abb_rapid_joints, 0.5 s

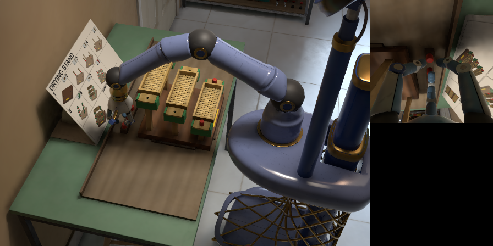R joints -14 51 1 76 -13 51 45, 629 102 80, 9 -15 -98, 92 -37 14, 26, tips 0 -20 146, 18 10 146, -18 11 147. Torso joints 529. Base. Camera -33 1188 1420, 24 -63 -74, -93 -36 0
MoveAbsJ [-13.8,51.0,0.9,75.9,-13.4,51.3,45.0], vmax, fine, tool0;
g_MoveTo 25.7;
Set_thumb [0.0,-20.4,146.1];
Set_index [18.4,10.1,146.3];
Set_middle [-18.2,10.6,146.6];
Set_torso [528.8];
Set_base [0.0,0.0,0.0];

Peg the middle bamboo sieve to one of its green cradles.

MoveAbsJ [-13.7,51.8,1.0,76.1,-13.3,50.1,45.0], vmax, fine, tool0;
g_MoveTo 25.8;
Set_thumb [0.0,-20.5,146.1];
Set_index [18.5,10.1,146.3];
Set_middle [-18.2,10.1,146.6];
